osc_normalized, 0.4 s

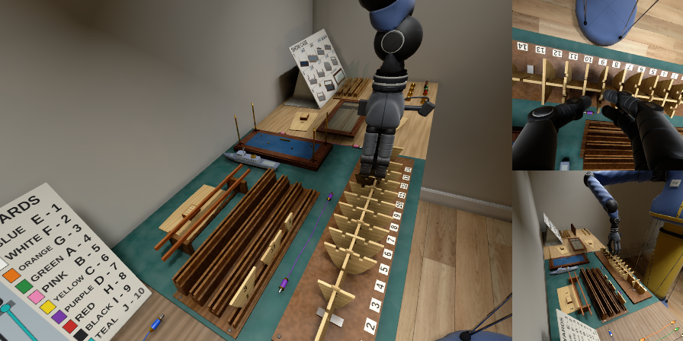R 517 -189 133, 1 12 -99, 9 99 12, 18, tips 0 -22 177, 15 19 178, -15 18 178. Base. Camera 571 337 509, 34 -73 -59, -93 -34 -12

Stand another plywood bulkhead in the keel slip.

[0.349, 0.525, 0.004, -0.008, -0.002, 0.578, 0.79, 0.000, 0.000, 0.000, 0.000, 0.000, 0.000, 0.000, 0.000, 0.000, 0.000, 0.000, 0.000]
